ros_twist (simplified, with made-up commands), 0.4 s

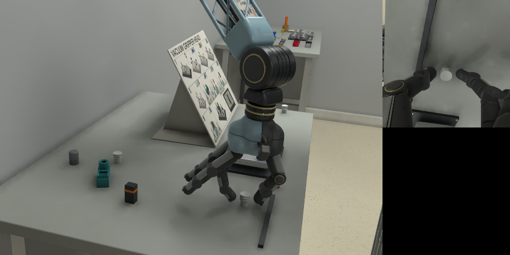R 263 334 31, 6 2 -100, 92 39 6, 37, tips 0 -31 176, 30 124 157, 0 29 178, -30 122 159. Base. Camera 49 1141 488, 37 -86 -35, -91 -41 5

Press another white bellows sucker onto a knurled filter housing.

twist: {linear: {x: 0.004, y: 0.001, z: -0.001}, angular: {x: 0.00, y: 0.00, z: 0.00}}
gripper: {position: 0.023}
thumb: {thumb_x: 0.000, thumb_y: 0.019, thumb_z: 0.000}
index: {index_x: 0.000, index_y: 0.000, index_z: 0.000}
middle: {middle_x: 0.000, middle_y: -0.019, middle_z: 0.000}
ring: {ring_x: 0.000, ring_y: 0.000, ring_z: 0.000}
cmd_vel: {linear: {x: 0.000, y: 0.000}, angular: {z: 0.000}}
